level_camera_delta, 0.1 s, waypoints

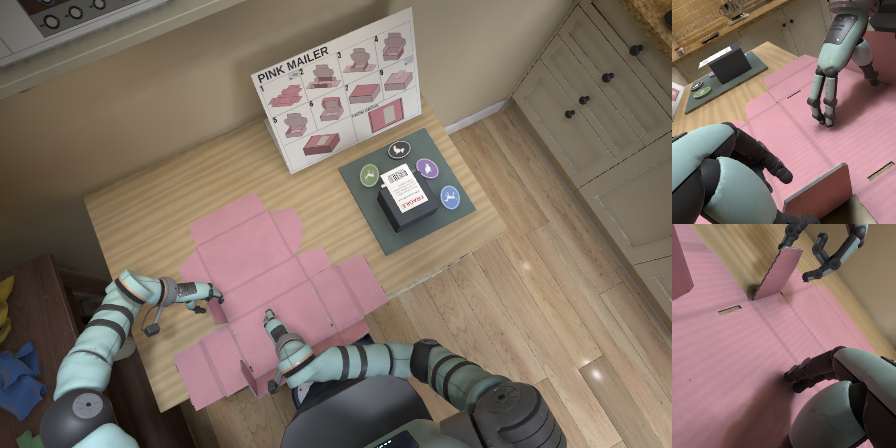R -141 1054 13, 2 100 -2, -60 3 80, 81, tips 13 -11 103, 18 89 104, 3 90 106. L -303 1007 77, 16 94 -30, -88 0 -48, 20, tips 13 -16 105, 13 -62 105, 5 -37 63. Base. Camera 1940, 0 96 27, 100 0 0

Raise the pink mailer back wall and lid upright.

R501506499498500498500t499499500i500500500m500492502 L500500500501500500492t499494500i499506500m500500500 B500501500
